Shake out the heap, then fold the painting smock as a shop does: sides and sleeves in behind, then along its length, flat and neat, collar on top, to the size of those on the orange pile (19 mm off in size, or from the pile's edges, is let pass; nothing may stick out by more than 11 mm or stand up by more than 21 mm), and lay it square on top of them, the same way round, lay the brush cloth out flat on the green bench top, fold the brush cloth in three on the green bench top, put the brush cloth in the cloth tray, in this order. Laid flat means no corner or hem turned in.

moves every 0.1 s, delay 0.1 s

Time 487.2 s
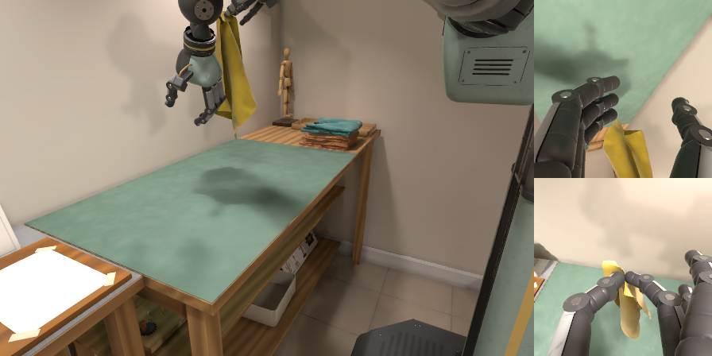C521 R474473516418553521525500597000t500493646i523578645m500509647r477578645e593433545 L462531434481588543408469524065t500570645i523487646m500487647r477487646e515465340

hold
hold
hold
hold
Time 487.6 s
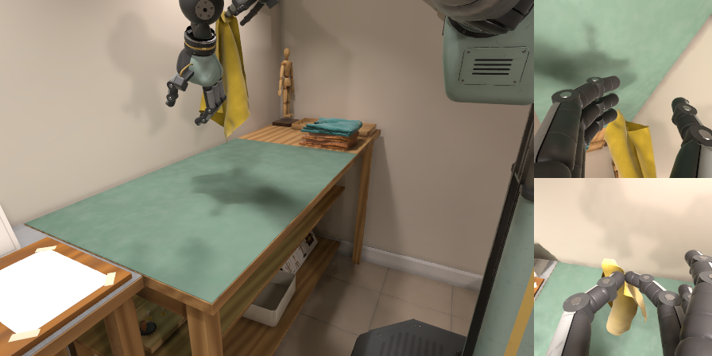C521 R475473516418553521525500597000t500493646i523578645m500509647r477578645e593433545 L462531434481588543408469524065t500570645i523487646m500487647r477487646e515465340

R506501503495504499500 L503500503501501500500
R510503506489509498500 L504502505
R511503507488511498500 L505503505501502500500
R511503507488511497500 L505502506501502500500
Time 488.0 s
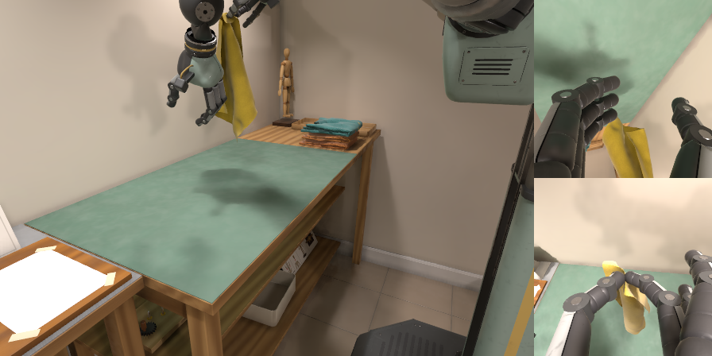C521 R476474517420556522531507595000t500493646i523578645m500509648r477578645e593433545 L463532435482588544408469524065t500570645i523487646m500487647r477487646e515465340

R511504506487510497500 L505501506502502500500
R511504507488510498500 L505502506
R511503507488510498500 L505502505501502500500
R511503507487511497500 L505502506501502501500
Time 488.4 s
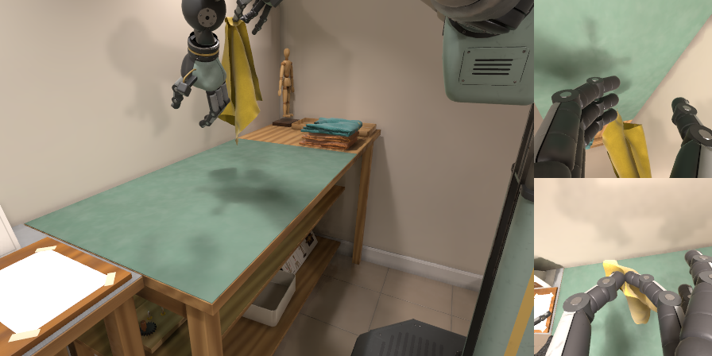C521 R481476520426563523546523586000t500493646i523578645m500509648r477578645e593434546 L464533438483587547409468526065t500570645i523487646m500487647r477487646e515466340

R511504507488511497500e501497499 L504502506502502501500
R510504506488510497500e504494498 L504502506502502500500
R510503506488510497500 L505502506
R510503507487510497500e503497501 L506502506501502500500
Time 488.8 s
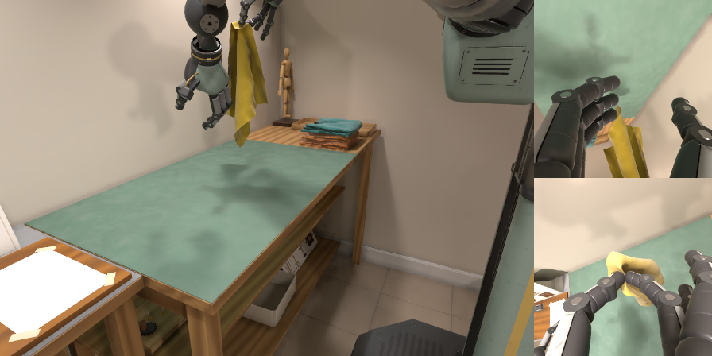C521 R485479523433571522560535571000t500493646i523578645m500509648r477578645e594433546 L465534440484586549410467528065t500570645i523487646m500487647r477487646e515467341

R511504507487511497500e505494500 L505502506502502500500
R511504507488511498500e506494500 L505503505502502500500
R509503505488511499500e506496500 L505502505
R507503503488512501500 L505501504502500500500
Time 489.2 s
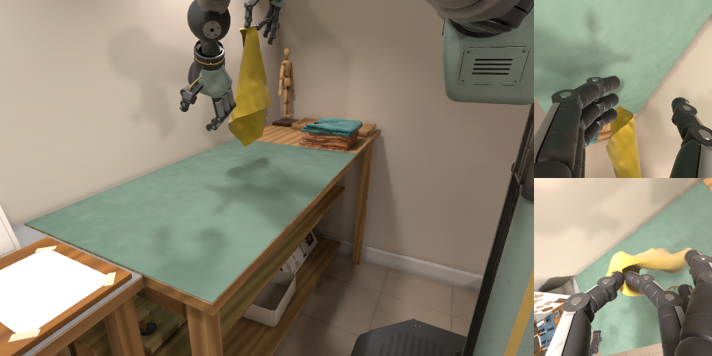C521 R489481525439577518572545552000t500493646i523578645m500509648r477578645e597430547 L467536443486585551411467530065t500570645i523487646m500487647r477487646e514468341

R507503504489512501500 L506502504
R507504504489512501500 L506502505502499500500
R506504504488513502500 L506502506502500499500
R506504503488513502500e504501505 L506502505502500499500
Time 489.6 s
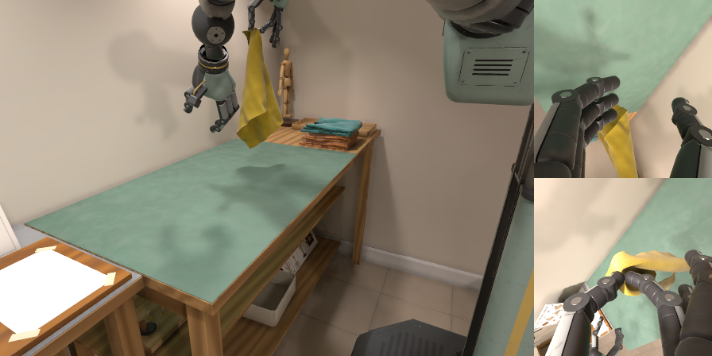C521 R491483527441579516579553529000t500493646i523578645m500509648r477578645e599432549 L469537444486583554410466529065t500570645i523487646m500487647r477487646e515469340

R507504503488512501500e506497502 L506502505502500500500
R508503503488512501500 L507502504502499500500
R507503503489512502500 L507502504502499500500
R506504504489513502500 L506502506502500500500
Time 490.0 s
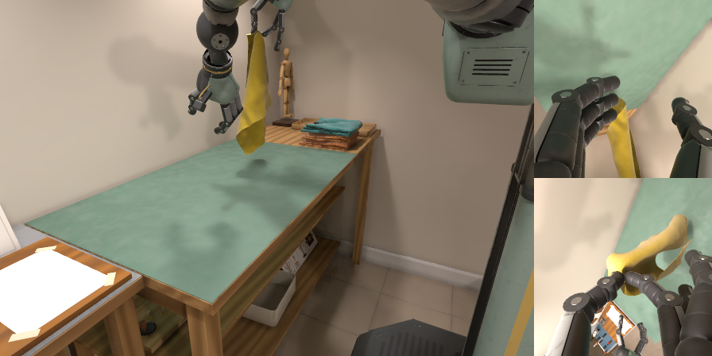C521 R493485528442580513581558507000t500493646i523578645m500509648r477578645e601432551 L471538446487582556410466528065t500570645i523487646m500487647r477487646e515470340

R507506504488513501500 L505503506502500500500
R507505503488512501500 L505503505502500499500
R507503503488512502500 L506502505502500499500
R507503503488513502500 L507502505502500500500
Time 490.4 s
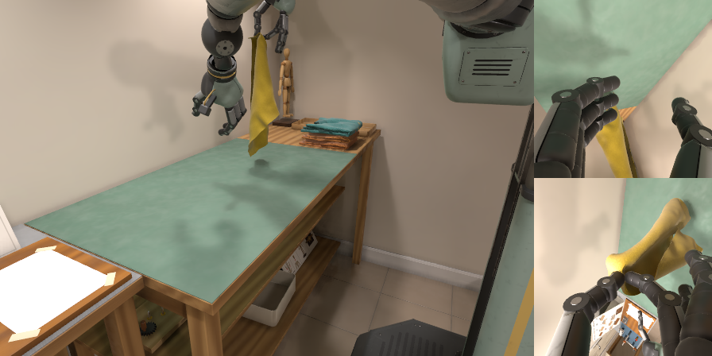C521 R496488529442581509578558477000t500493646i523578645m500509648r477578645e603436555 L473540449487580558410466526065t500570645i523487646m500487647r477487646e515471340

R505501502489513502500 L507502504502500500500
R503500501490514502500 L506502504502499500500
R502500500490514502500 L505503504502499500500
R501500500490514502500e498501500 L505503505502500499500
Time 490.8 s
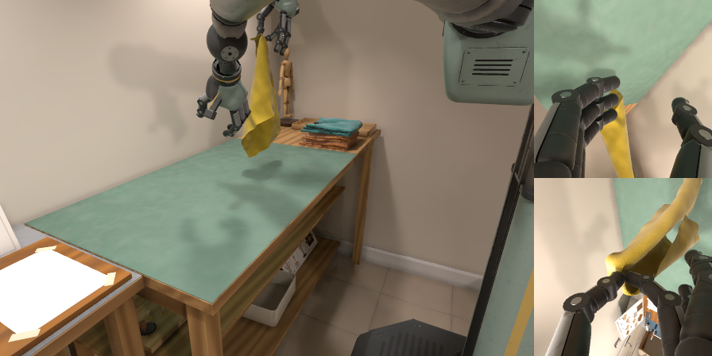C521 R497489530441581507569555452000t500493646i523578645m500509648r477578645e604439558 L475541451487578561409466525065t500570645i523487646m500487647r477487646e515473339

R501499501490514502500 L506502505502500499500
R502498501490514502500 L506502505502500500500
R502499501490514502500 L506502505502500500500
R502500500490514502500e499499499 L506502505502499500500
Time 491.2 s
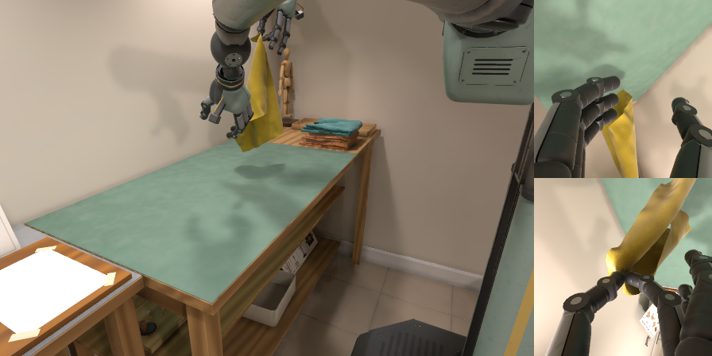C521 R497489530440580508554547431000t500493646i523578645m500509648r477578645e604439558 L477543453488577563409466523065t500570645i523487646m500487647r477487646e515474339

R502500500489515502500e501495497 L506503505502499500500
R502499499489514502500 L505503505502500500500
R502499499490514502500 L506503505502500499500
R502499500490514502500 L506502505502500499500
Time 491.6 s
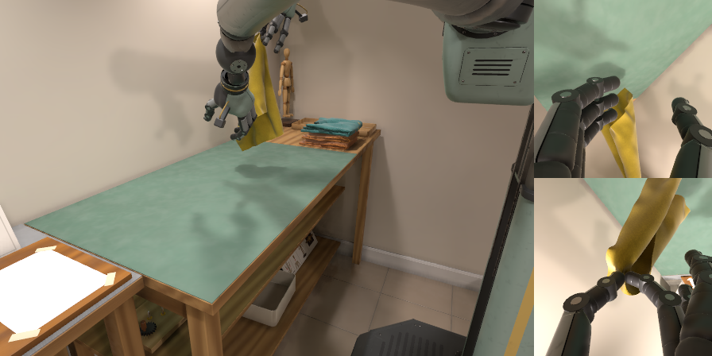C521 R497489529440579508536536414000t500493646i523578645m500509648r477578645e605439558 L479545455487575565409466522065t500570645i523487646m500487647r477487646e515475339

R502499500490514502500 L506502505502500500500
R502499501490514502500 L506502505502500500500
R502499500494508501500
hold
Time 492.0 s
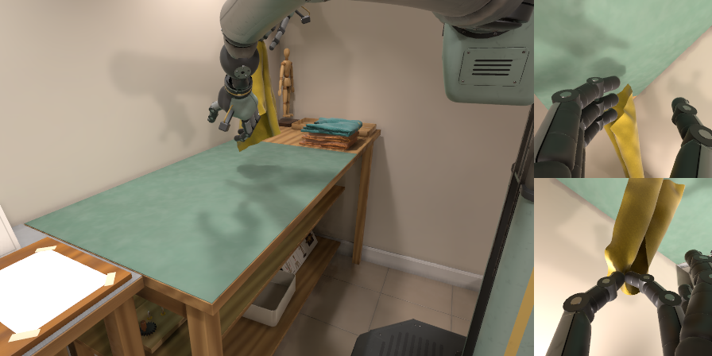C521 R497489529439579509515523404000t500493646i523578645m500509648r477578645e604440559 L481546458488573567408466520065t500570645i523487646m500487647r477487646e514476340

hold
hold
hold
hold
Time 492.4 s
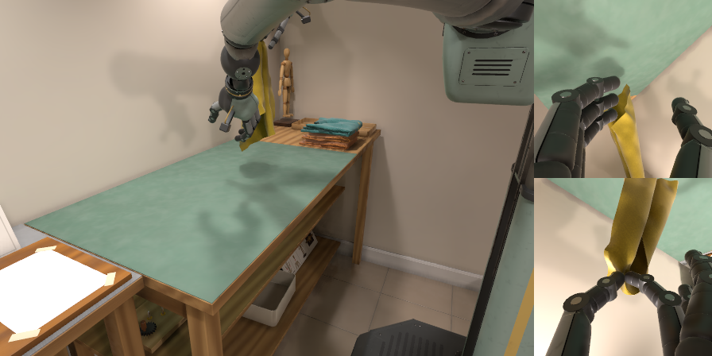C521 R498489529440579509513521403000t500493646i523578645m500509648r477578645e604440559 L481546458488573567408466520065t500570645i523487646m500487647r477487646e514477340

L502499500
hold
hold
Li500498501m500499500r500499501
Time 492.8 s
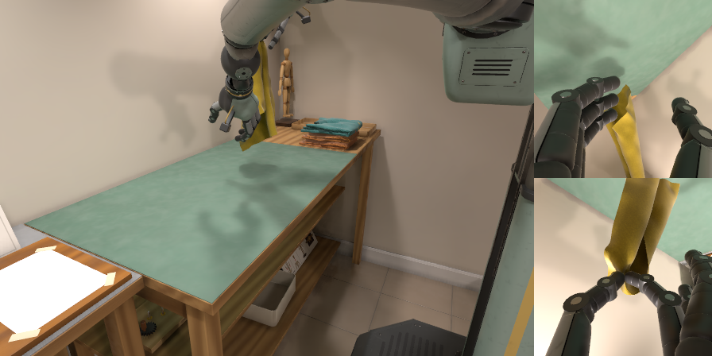C521 R498489529440579509513521403000t500493646i523578645m500509648r477578645e604440559 L481546458488573567408466520065t500570645i523487646m500487647r477487646e514477339

Lt500501500i500486504m500488503r500483505
Lt500503500i500460505m500467505r500456505
Lt500504500i500424490m500450502r500433495
Lt500504500i500432485m500451497r500429480
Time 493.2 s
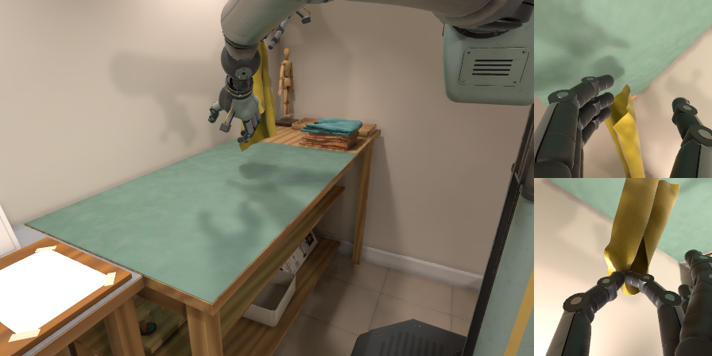C521 R498489529440579509513521403000t500493646i523578645m500509648r477578645e604440559 L481546458488573567408466520078t500571645i523473651m500476650r477471651e514477339

Lt500503500m500467494r500452479
Li500482489r500476484
Li500488491m500494498r500489491
Li500490492
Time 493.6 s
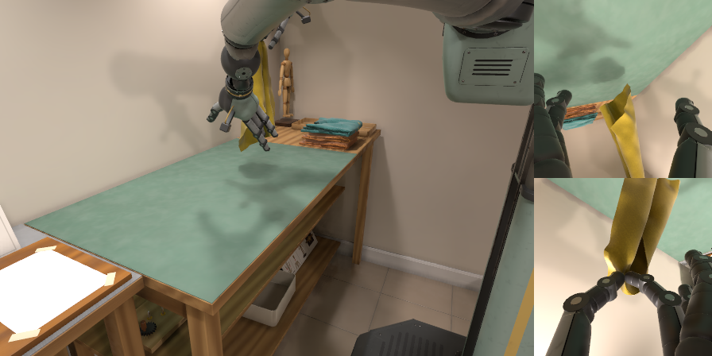C521 R498489529440579509513521403000t500493646i523578645m500509648r477578645e604440559 L481546458488573567408466520126t500575645i523407637m500428647r477403634e514477339

hold
hold
hold
hold
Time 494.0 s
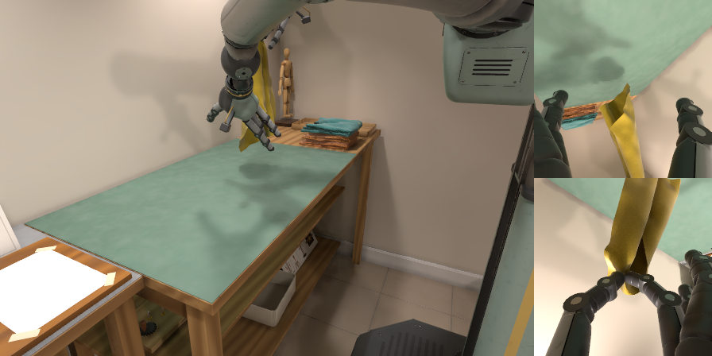C521 R498489529440579509513521403000t500493646i523578645m500509648r477578645e604440559 L481546458488573567408466520126t500576645i523398629m500426647r477397629e514477339

hold
hold
hold
hold
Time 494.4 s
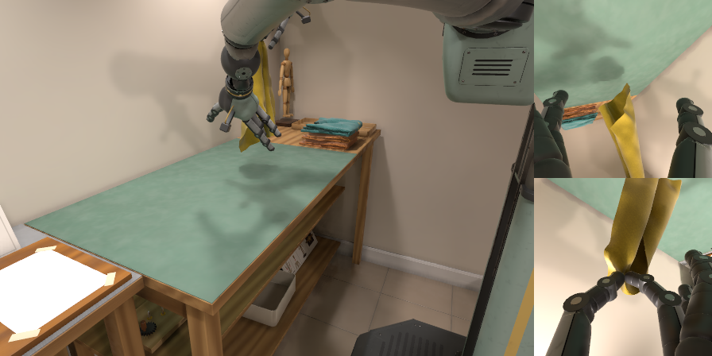C521 R498489529440579509513521403000t500493646i523578645m500509648r477578645e604440559 L481546458488573567408466520126t500576645i523397629m500426647r477397629e514477339

hold
hold
hold
hold
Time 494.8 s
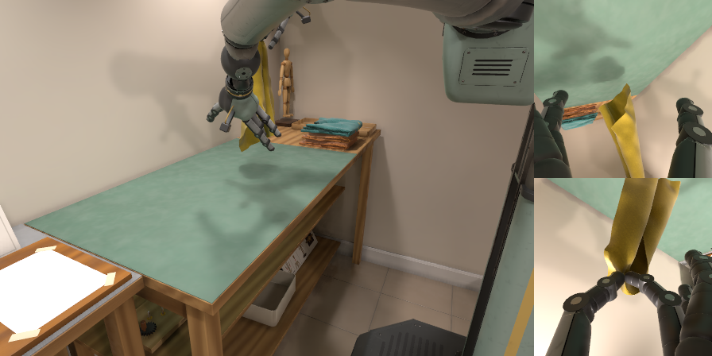C521 R498489529440579509513521403000t500493646i523578645m500509648r477578645e604440559 L481546458488573567408466520126t500576645i523397629m500426647r477397629e514477339

hold
hold
hold
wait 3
R501499501497504501500 L505497505503495499500t500497500m500502500e500499499
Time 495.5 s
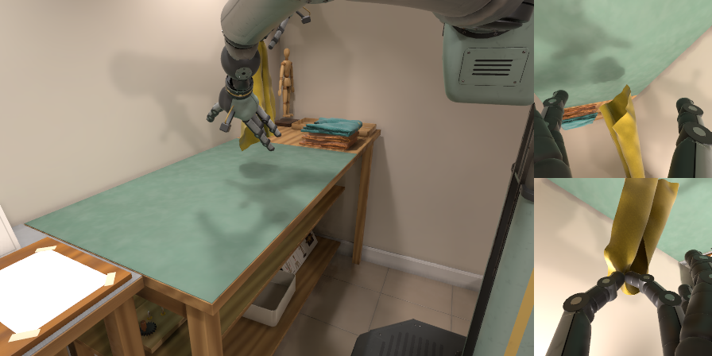C521 R498489529440579509513521403000t500493646i523578645m500509648r477578645e604440559 L481546458488573567408466520126t500576645i523397629m500426647r477397629e514477339

R502499501494508501500e499500500 L509496509506490498500t500494500m500506500
R502499500494509501500 L511495510507489497500t500491500m500509500
R502499500494508501500 L511495510507489497500t500490500m500510500
R502500500494508501500 L510496510507490498500t500489500m500510500
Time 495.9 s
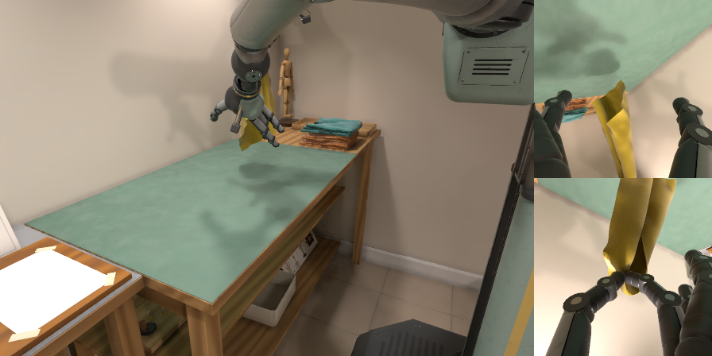C521 R497489529439579510504515401000t500493646i523578645m500509648r477578645e604440559 L484545461482568571406468507120t500570645i523397629m500432647r477397629e515477339

R502499500493508501500 L510496511507490498500t500491500m500511500
R502499500493508501500 L511497512507489497500t500493500m500511500
R502499501494508501500 L511496512506489497500t500495500m500511500
R502499500494508501500e500496498 L511496511506490498500t500494500m500511500
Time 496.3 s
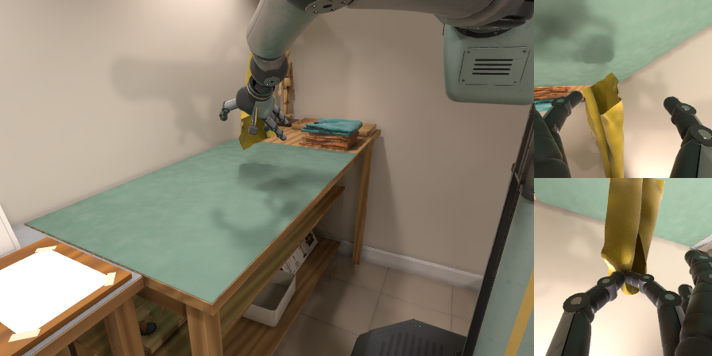C521 R498489529440579509492505400000t500493646i523578645m500509648r477578645e604441559 L488543466473562574405472488097t500559645i523397629m500445647r477397629e515479339

R501499500494509501500e502492496 L511496512507491498500t500493500m500511500
R502498500493509501500 L511497514510494497500t500492500m500511500
R502499500493509501500 L510497515513498496500t500491500m500511500
R501499500493510502500 L510497516514499496500t500491500m500505500
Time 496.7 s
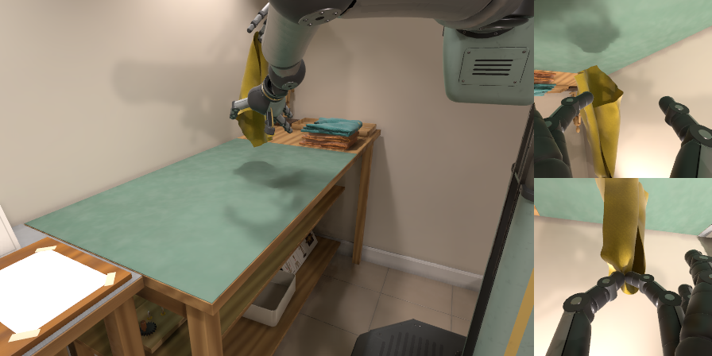C521 R498489529440579509479495402000t500493646i523578645m500509648r477578645e605439558 L492542471466555576406479473077t500553646i523397629m500458647r477397629e513482342

R501499500492510502500 L510497516513500497500t500491499m500505499
R502500500492510501500 L510498516513500497500t500491499m500504499
R502500500492510501500 L511498516514500497500t500492500m500503500
R501499500493510501500 L511498516514500497500t500496500
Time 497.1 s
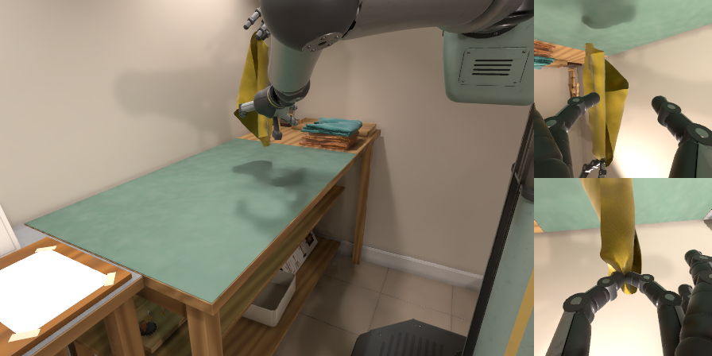C521 R497489529439579509466484407000t500493646i523578645m500509648r477578645e604441559 L495541478468542585405489470063t500545645i523397629m500464646r477397629e513489343

R501499500494509501500 L510498515513500497500t500495500
R501499499496505501500 L507498510509500498500t500495500
L503499503t500498500m500503500
Lt500494499i500503503m500511498r500503503
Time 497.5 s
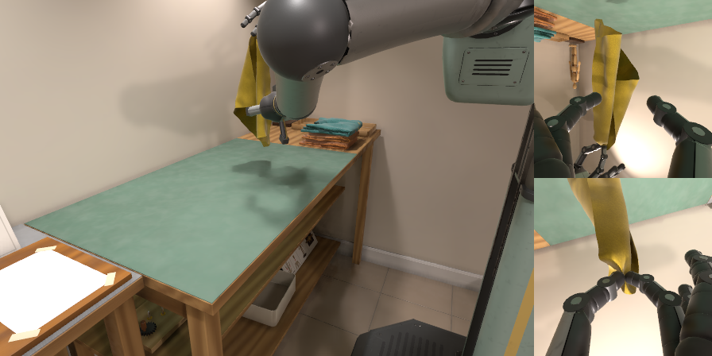C521 R497489529440579509454475415000t500493646i523578645m500509648r477578645e603441559 L499540485469526592405501468054t500538645i523397629m500466647r477397629e512496347

Lt500499500i500500499m500501500r500501500
R502499500 Lt500498500m500497500
Li500499499r500499499
Li500496497m500497500r500496496
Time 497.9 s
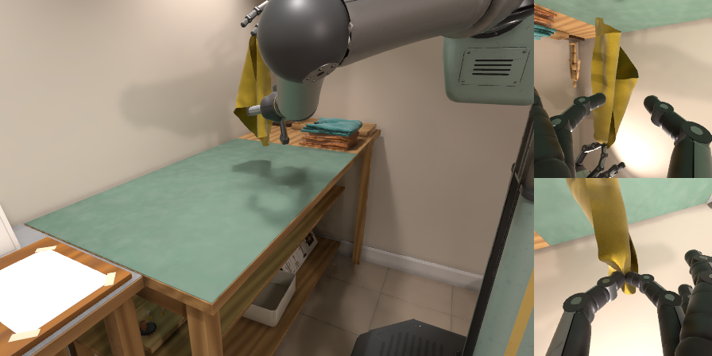C521 R497489529439579509454474415000t500493646i523578645m500509648r477578645e604442559 L499540485469526592405501468047t500535645i523400631m500470646r477400632e512496347

Lr500496496
Li500498498
Lr500498498
hold
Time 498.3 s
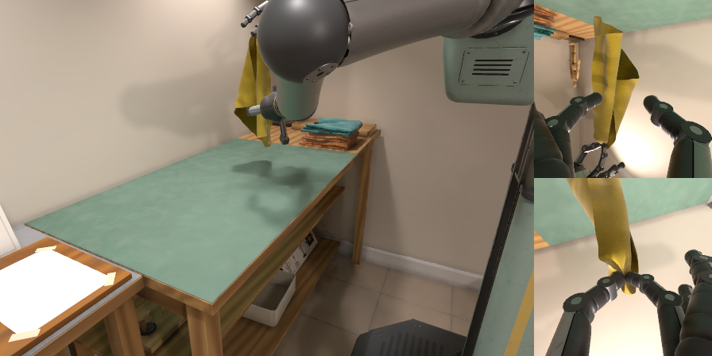C521 R497489529439579509454474415000t500493646i523578645m500509648r477578645e604442559 L499540485469526592405501468049t500534645i523397629m500467646r477400632e512496347

Lr500498498
hold
hold
hold
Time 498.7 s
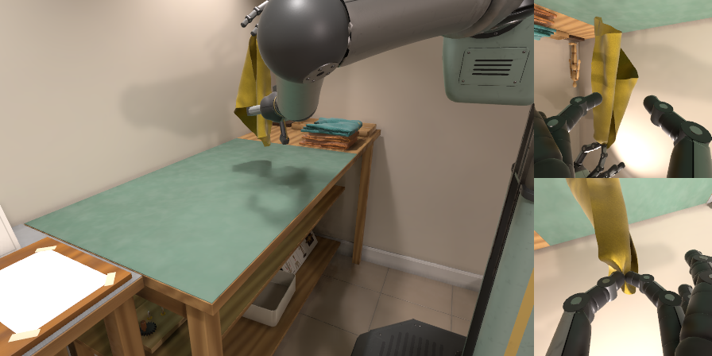C521 R497489529439579509454474415000t500493646i523578645m500509648r477578645e604442559 L499540485469526592405501468049t500534645i523397629m500467646r477402633e512496347

Lr500497498
hold
Lr500496496
Lr500497497
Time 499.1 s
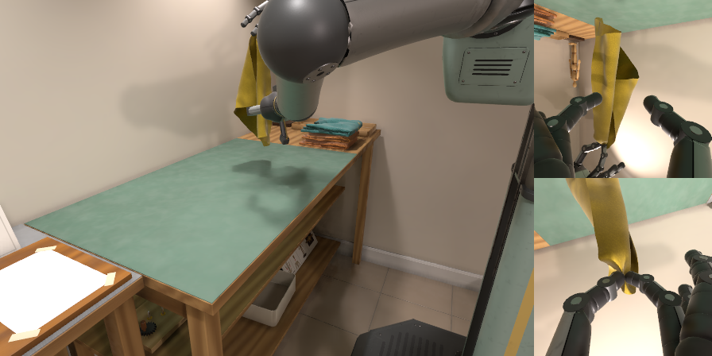C521 R497489529439579509454474415000t500493646i523578645m500509648r477578645e604442559 L499540485469526592405501468049t500534645i523397629m500467646r477401632e512496347

hold
hold
R502499500504497498500e499489494
R501499501509493496500e499481488
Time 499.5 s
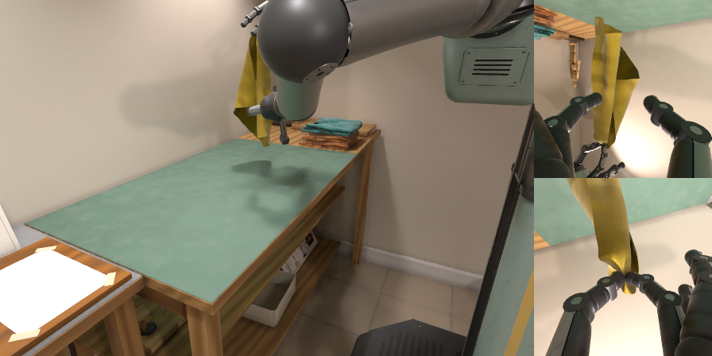C521 R497489529439579509454474415000t500493646i523578645m500509648r477578645e604442559 L499540485469526592405501468049t500534645i523397629m500467646r477398630e512496347

R501498500511492496500
R502499500510492496500e497486488
R502499501510491496500e498483487
R502499502511491496500
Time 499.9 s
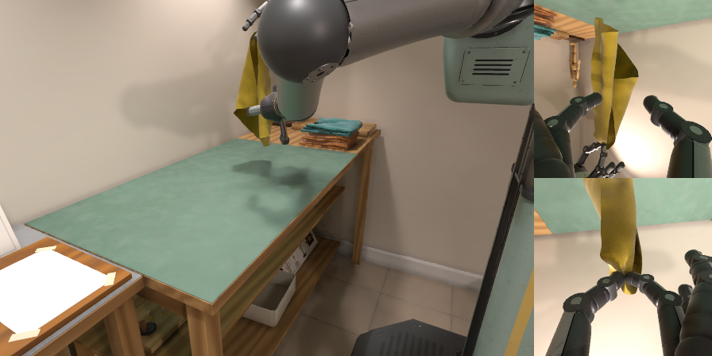C521 R497489529443581514463490408000t500493646i523578645m500509648r477578645e603434554 L499540485469526592405501468049t500534645i523397629m500467646r477398629e512496347

R503499501511492496500
R503499500511492496500
R502499500511491496500
R502499500511492496500e497488487
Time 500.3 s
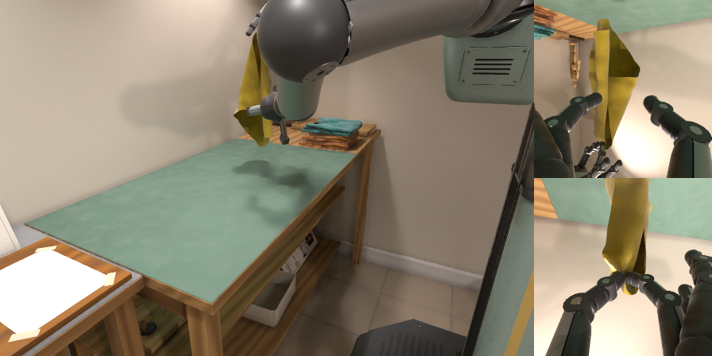C521 R498489530446582520476508403000t500493646i523578645m500509648r477578645e602429550 L499540485469526592405501468049t500534645i523397629m500467646r477398629e512496347

R502499500510492496500e498484483
R502498501510492496500
R502499501511492496500
R502500502511491496500
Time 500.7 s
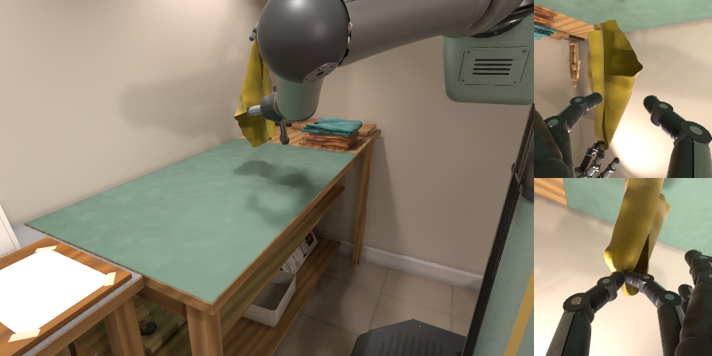C521 R498489530448582526488523403000t500493646i523578645m500509648r477578645e601424544 L499540485469526592405501468049t500534645i523397629m500467646r477398629e512496347

R502500501510491496500
R503500501511492496500
R503499501511492496500
R503499500510492496500
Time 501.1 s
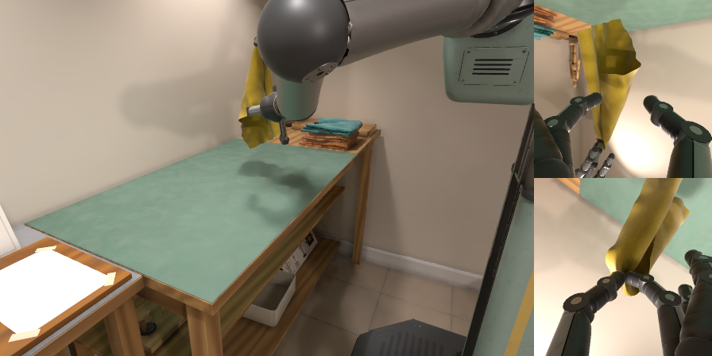C521 R498489531450580533504541409000t500493646i523578645m500509648r477578645e600422540 L499540485469526592405501468049t500534645i523397629m500467646r477398629e512496347

R503499500506495498500
hold
hold
hold
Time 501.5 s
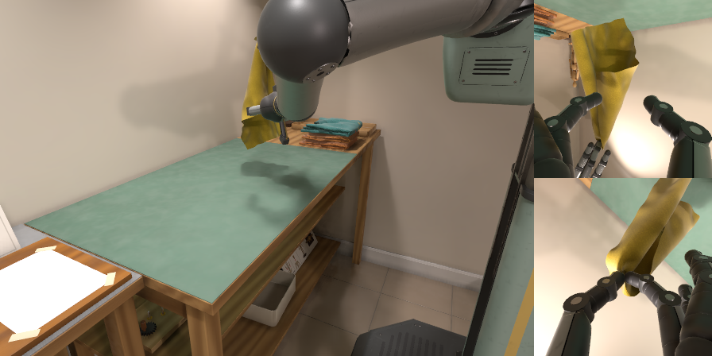C521 R499489531450578537513549414000t500493646i523578645m500509648r477578645e599421538 L499540485469525592405501468049t500534645i523397629m500467646r477398629e512496347

hold
hold
hold
hold
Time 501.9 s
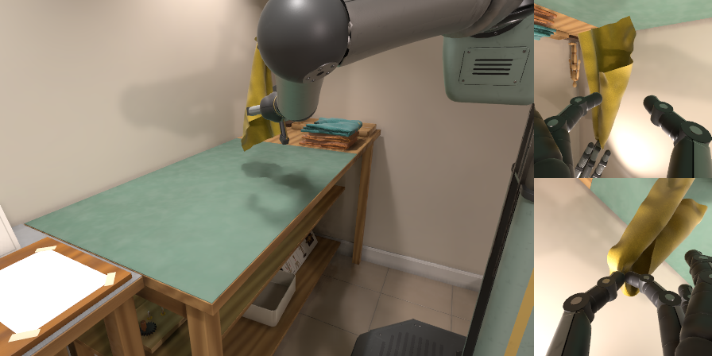C521 R499489531450578537513549414000t500493646i523578645m500509648r477578645e599421538 L499540485469526592405501468049t500534645i523397629m500467646r477398629e512496347

hold
hold
hold
hold
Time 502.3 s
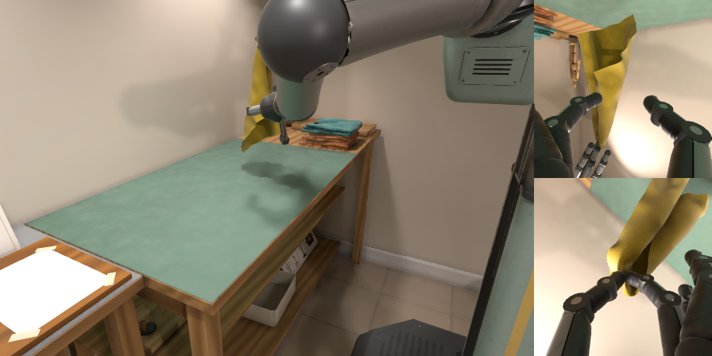C521 R499489531450578537513549414000t500493646i523578645m500509648r477578645e599421538 L499540485469526592405501468049t500534645i523397629m500467646r477398629e512496347

hold
hold
hold
hold
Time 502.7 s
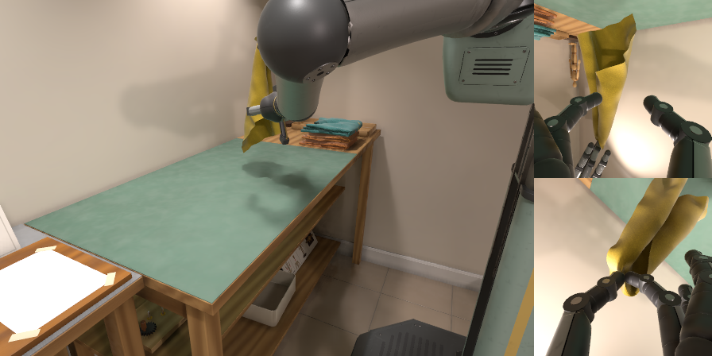C521 R499489531450578537513549414000t500493646i523578645m500509648r477578645e599421538 L499540485469526592405501468049t500534645i523397629m500467646r477398629e512496347

hold
hold
hold
hold
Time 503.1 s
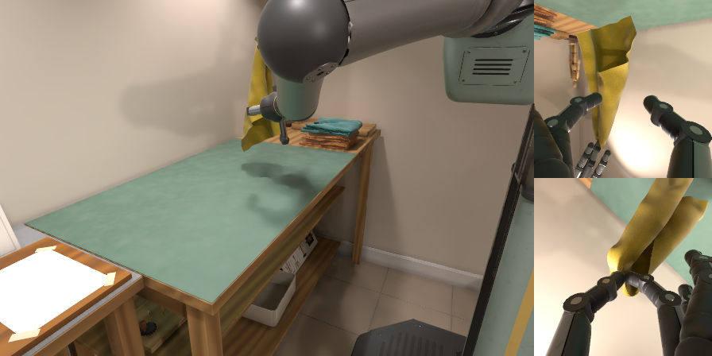C521 R499489531450578537513549414000t500493646i523578645m500509648r477578645e599421538 L499540485469526592405501468049t500534645i523397629m500467646r477398629e512496347

hold
hold
hold
hold
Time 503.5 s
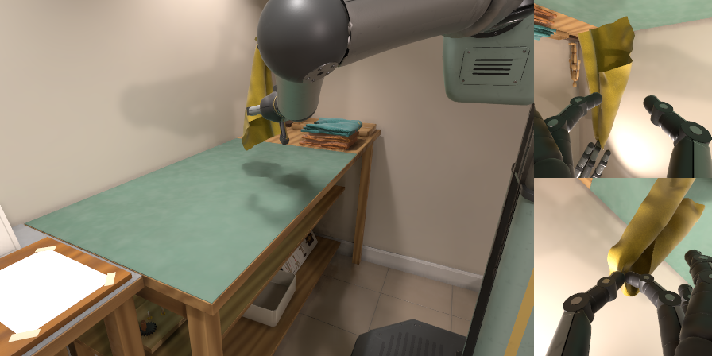C521 R499489531450578537513549414000t500493646i523578645m500509648r477578645e599421538 L499540485469526592405501468049t500534645i523397629m500467646r477398629e512496347

hold
hold
R500499502504497497500
R498499504507494494500e493496488
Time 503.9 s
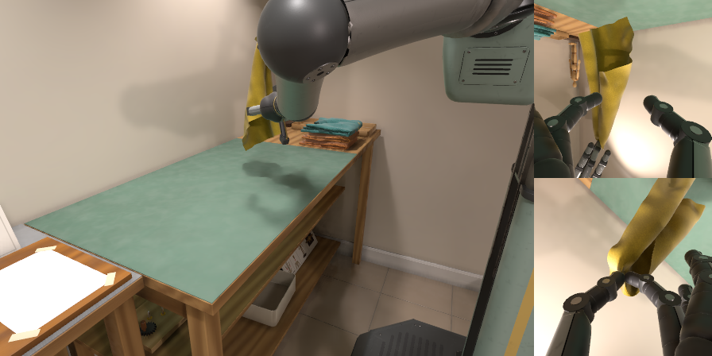C521 R499489531450578537513549414000t500493646i523578645m500509648r477578645e599421538 L499540485469526592405501468049t500534645i523397629m500467646r477398629e512496347

R498499504508493493500
R498499504509493494500
R498500504509493494500
R499500504509492493500
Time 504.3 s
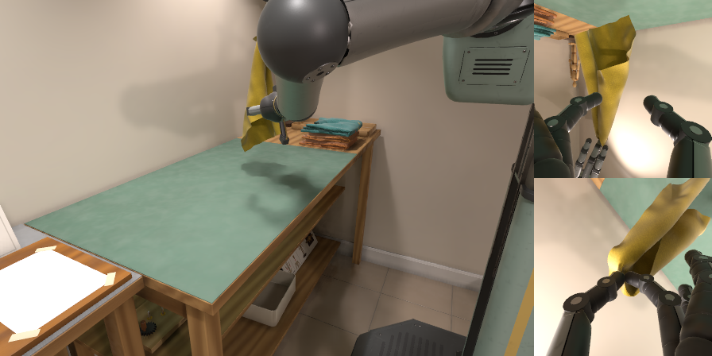C521 R497489533454578542526557422000t500493646i523578645m500509648r477578645e597419534 L499540485469526592405501468049t500534645i523397629m500467646r477398629e512496347

R499500505509492493500
R498501504509493494500
R498501504509493494500
R499500504508493493500
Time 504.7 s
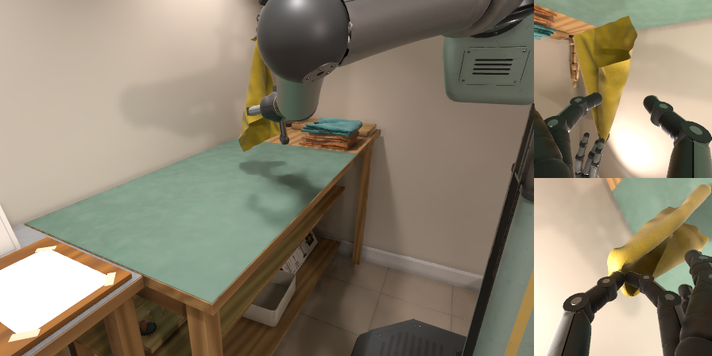C521 R496489535457577547541563434000t500493646i523578645m500509648r477578645e594418529 L499540485469526592405501468049t500534645i523397629m500467646r477398629e512496347

R499500504508493493500
R499500504509493494500
R499500504509492494500
R499499504509492494500
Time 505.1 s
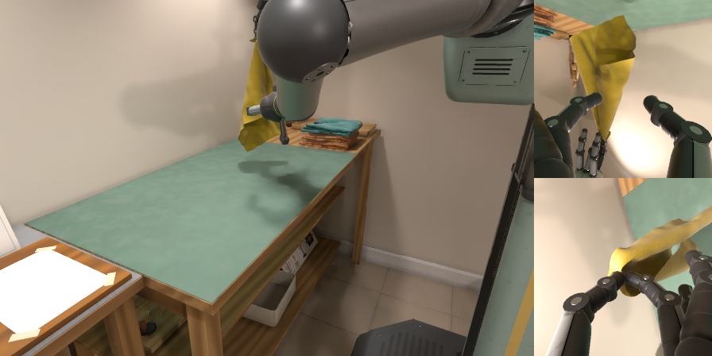C521 R495490537459575552553566446000t500493646i523578645m500509648r477578645e591418525 L499540485469526592405501468049t500534645i523397629m500467646r477398629e512496347

R500499505509493493500
R499500504508493493500
R498500504508493494500
R499500504509493494500e494500488
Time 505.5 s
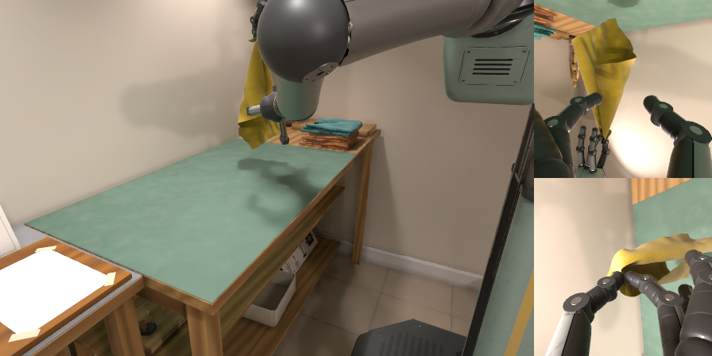C521 R494490539461572557566565464000t500493646i523578645m500509648r477578645e589418521 L499540485469526592405501468049t500534645i523397629m500467646r477398629e512496347

R499500504509493493500
R500499504508493494500
R501499503505496497500
hold
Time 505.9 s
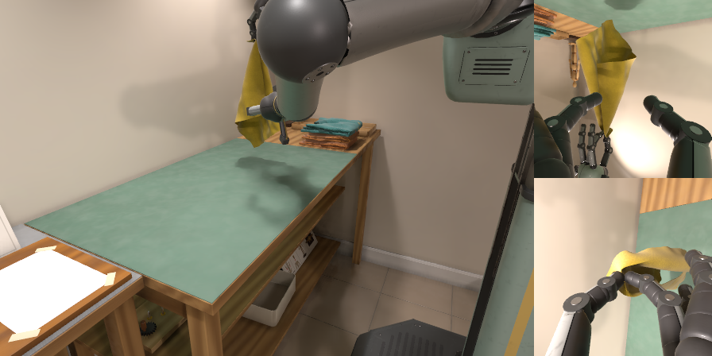C521 R492490540461568562576562480000t500493646i523578645m500509648r477578645e587418517 L499540485469525592405501468049t500534645i523397629m500467646r477398629e512496347

hold
R502499500
hold
hold
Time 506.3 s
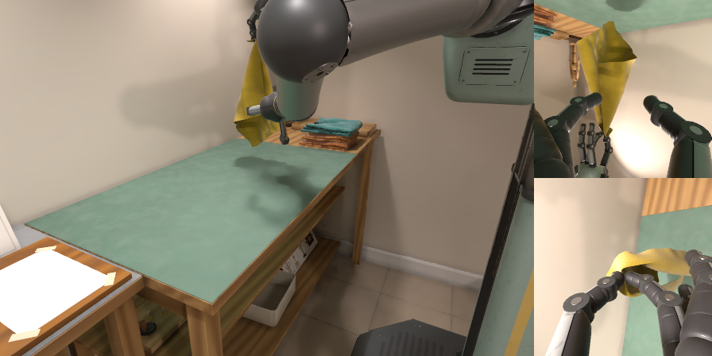C521 R492490541461567563576562481000t500493646i523578645m500509648r477578645e587418516 L499540485469526592405501468049t500534645i523397629m500467646r477398629e512496347

hold
hold
R502499500500499500500
hold
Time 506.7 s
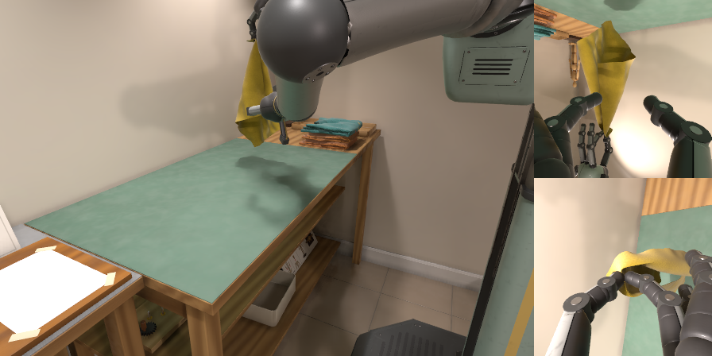C521 R492490541461567563576562481000t500493646i523578645m500509648r477578645e587418516 L499540485469526592405501468049t500534645i523397629m500467646r477398629e512496347

hold
hold
hold
hold
